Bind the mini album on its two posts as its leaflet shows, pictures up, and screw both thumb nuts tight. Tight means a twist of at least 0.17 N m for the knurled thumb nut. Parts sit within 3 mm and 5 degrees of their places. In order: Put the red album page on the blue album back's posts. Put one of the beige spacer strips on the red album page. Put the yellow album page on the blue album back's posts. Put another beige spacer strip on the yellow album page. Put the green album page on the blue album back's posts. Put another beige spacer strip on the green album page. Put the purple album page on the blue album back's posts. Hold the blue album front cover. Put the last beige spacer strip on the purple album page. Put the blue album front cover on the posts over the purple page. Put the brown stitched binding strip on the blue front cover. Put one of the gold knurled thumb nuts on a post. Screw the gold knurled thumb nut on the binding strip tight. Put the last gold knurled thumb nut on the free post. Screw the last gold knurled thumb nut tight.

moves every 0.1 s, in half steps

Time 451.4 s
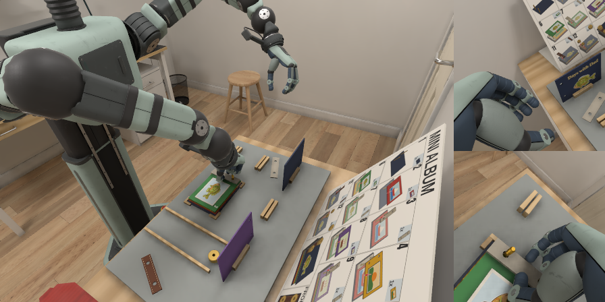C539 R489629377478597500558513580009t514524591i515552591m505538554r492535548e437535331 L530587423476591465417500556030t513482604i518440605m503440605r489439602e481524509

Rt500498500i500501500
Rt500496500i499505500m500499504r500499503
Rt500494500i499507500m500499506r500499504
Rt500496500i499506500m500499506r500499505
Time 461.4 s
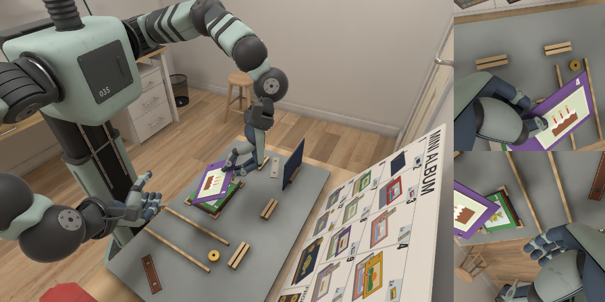C539 R457595339527500596500600500045t513513605i517570605m503571605r489571602e375541302 L493600355413543475452415521000t514468604i516455605m504456605r490457602e485539431

R571502508500486500500t500504500i500489500m500489500r500489500 L488492553516490546500
R571504508500486500500t500503500i500495500m500495500r500495500 L488492553517488548500
R571504508499486498500t500502500i500496500m500495500r500496500 L490494552517490548500e507528496
R564502508500488500500t500503499m500499500 L493494548514490542500e504526500
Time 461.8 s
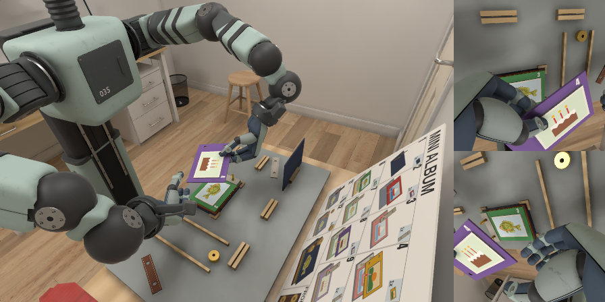C539 R472596340516500599500600500032t513517605i517562605m503562605r489563602e395537304 L491598365406515471482402507000t514468604i516455605m504456605r490457602e487542433

R558500509500490500500t501509498i500494499m500498500r500498500 L493494539511492537500t499484494
R544500507500492500500t500501500i500499500m500500501 L494494532509494527500
R528498506499494498500t500505499i500496499m500498499 L494498523506496517500
R513498505t500496501i500502500m500499500 L495498516503498510500
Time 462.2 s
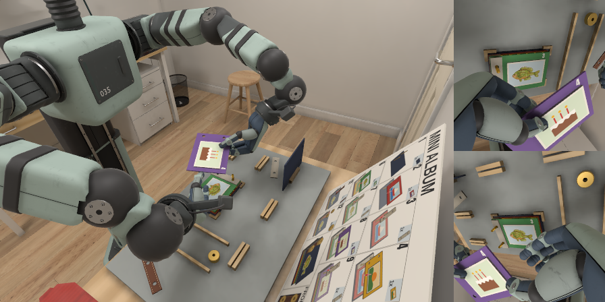C539 R480596341510500599500600500025t513522604i517558605m503561605r489561602e408537308 L491597370406501467499400501000t513468604i516455605m504456605r490457602e489545435

L494498510
hold
hold
hold
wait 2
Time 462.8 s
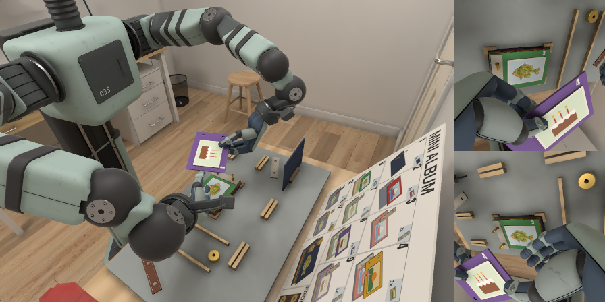C539 R481596341511500599500600500030t513518605i517561605m503561605r489561602e409538308 L491596370406500467500400500000t513468604i516455605m504456605r490457602e489546436

L495500504
hold
hold
R498500505501500502500t500501500i500501500r500499500 L497498504
R499502512504500505500t500504500i500497500m500496500r500496500
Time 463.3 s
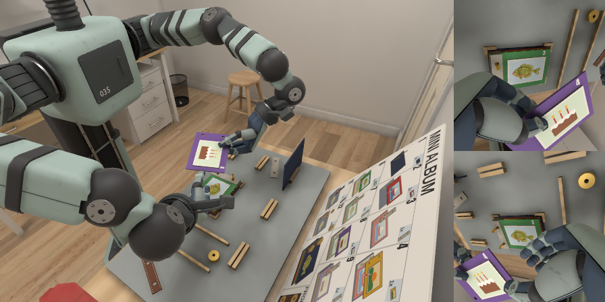C539 R481596341511500599500600500030t513518605i517561605m503561605r489561602e409538308 L490597370406500467500400500000t513468604i516455605m504456605r490457602e489546436

R499504521509500509500t500505500i500496500m500495500r500495500
R502508535514502515500t500505500m500495500r500495500
R505512547516502519500i500496500
R503508552514502515500t500504499i500499500
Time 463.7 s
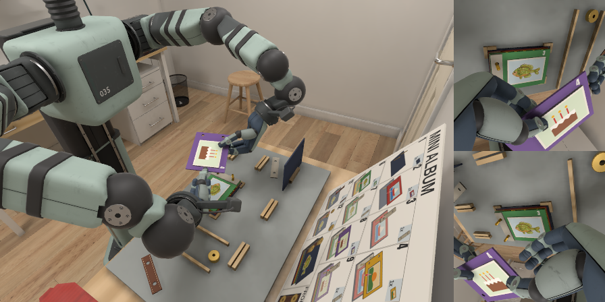C539 R481598347512492599490599510020t513523605i517556605m503555605r489555602e411542308 L490597370406500467500400500000t513468604i516455605m504456605r490457602e489546436

R503502547509502509500t499500500 Lt498484493i501511495r499500500
R501498533t499500500
R499498521t500504499i500498499m500498499
R499498512500500500500t500499500i500498500m500499500 Li498508497
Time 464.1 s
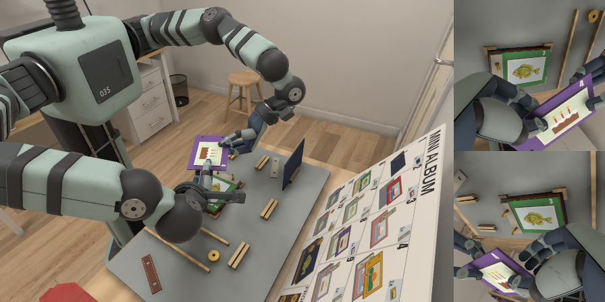C539 R482598354513488598486598514017t512525604i517556605m503554605r489555602e412545308 L490597370406500467500400500000t513468604i519456605m504456605r489456603e489546436

Rt500499500m500501500
hold
Rt500500501m500499500r500498500 Lt499484494i499510496
Rt500504500i500497500m500495500r500495500
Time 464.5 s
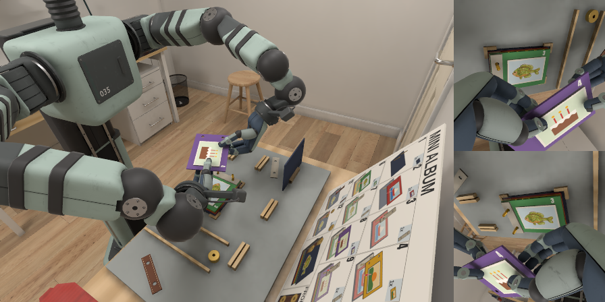C539 R482598355513488598486598514017t512524604i517554605m503555605r489555602e412545308 L490597370406500467500400500000t512468604i517455606m504455605r489456603e489546436

Ri500496500r500495500
Rt500505500m500495500r500494500
Rt500504500i500496500m500495500r500494500
Rt500504500i500496500m500495500r500494500
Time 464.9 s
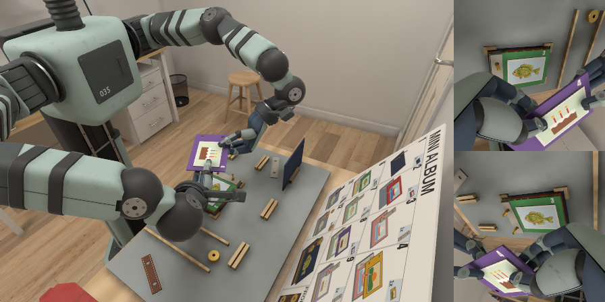C539 R482598355513488598486598514008t512529605i517550605m503548605r489548603e412545308 L490597370406500467500400500000t512468604i517455606m504456605r489456603e489546436

Rt500500499i500496500m500495500r500494500
Ri500496500m500495500r500500499
Ri500496500
Rt500501500i500495500m500499500
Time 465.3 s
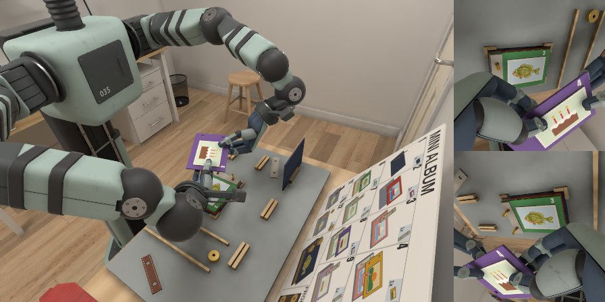C539 R482598355513488598486598514004t512527604i517545605m503543606r489545602e412545308 L490597370406500467500400500000t512468604i517455606m504456605r489456603e489546436

Rt501504499i500499499m500499499r500499500
Rt501509498i500498498m500498498r500499500
Rt501513496i500497498m500496498
Rt501511496r500499500 Lt499488496i500508497m500503499
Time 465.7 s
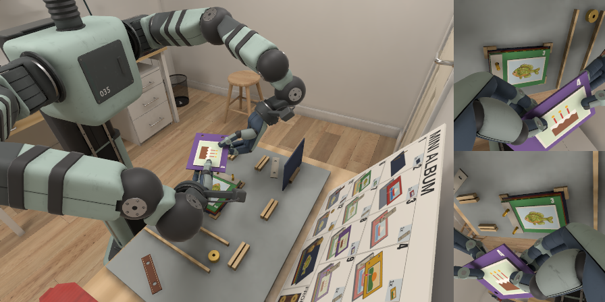C539 R482598355513488598486598514001t513529604i517543604m503544605r489545602e412545308 L490597370406500467500400500000t513468604i517455606m504456605r489456603e489546436

Rt501510497i500496499m501495498 Lt500496499i500503499m500501500
Rr501498499 Lt500501500i499500500m500499500r500499500
Ri499495498 L497498504500500500500i499500500
Lt499501500i500499500m500499500r500498500
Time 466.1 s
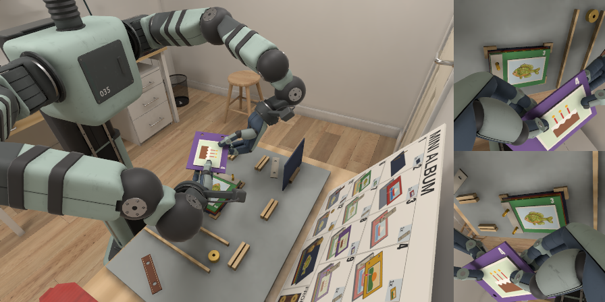C539 R482598355513488598486598514001t513530604i518543605m504543605r490544602e412545308 L490597370406500467500400500003t513469605i517453606m503455606r489456602e489546436

Lm500499500r500498500
Lt499503500i500497500m500497500r500496500
Lt500507500i500493499m500492500r500492500
Lt500508500i500491499m500491500r500491500
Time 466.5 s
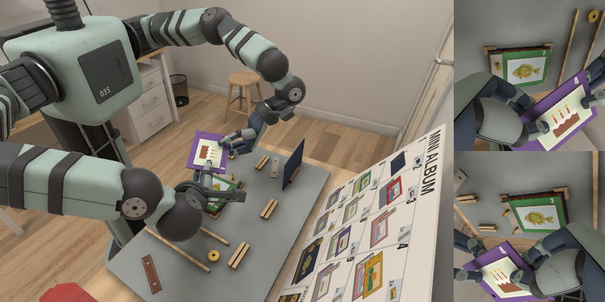C539 R482598355513488598486598514001t513530604i517543605m504543605r490544601e412545308 L490596370406500467500400500009t512472605i517450606m503451606r489451602e489546435

Lt500505500i501494500r501492500
hold
hold
hold
